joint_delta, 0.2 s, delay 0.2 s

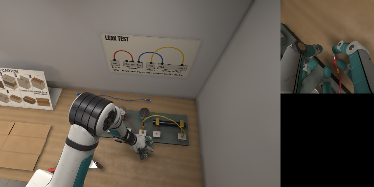R joints 2 51 123 -97 34 10, 471 -152 60, 13 -55 -82, 16 83 -53, 42, tips 0 -29 147, 28 -9 147, 17 24 146, -17 23 147, -28 -9 146. Torso joints 788. Base. Camera 235 -199 1069, 49 19 -85, 37 -93 0

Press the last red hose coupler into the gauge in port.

R489528507399516693499t500500500i500500500m500500500r501500500l500500500 B500500500
